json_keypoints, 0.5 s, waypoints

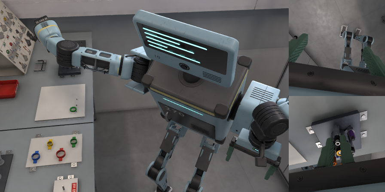R 56 -804 88, -14 16 -98, -78 -63 1, 14. L 319 292 244, 0 0 -100, 0 -100 0, 110. Base. Camera 909 260 951, -65 -38 -66, -53 85 3
{"right": {"points": [73.1, -823.2, 205.2, 69.1, -793.4, 87.7, 42.7, -814.8, 88.1]}, "left": {"points": [318.8, 291.8, 363.9, 318.8, 226.8, 244.0, 318.9, 356.8, 243.9]}, "base": [0.0, 0.0, 0.000]}

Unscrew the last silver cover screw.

{"right": {"points": [72.9, -823.8, 205.2, 64.4, -800.4, 87.4, 46.9, -810.1, 88.5]}, "left": {"points": [318.6, 291.8, 364.0, 318.7, 226.8, 244.0, 318.7, 356.8, 243.9]}, "base": [0.0, 0.1, 0.000]}
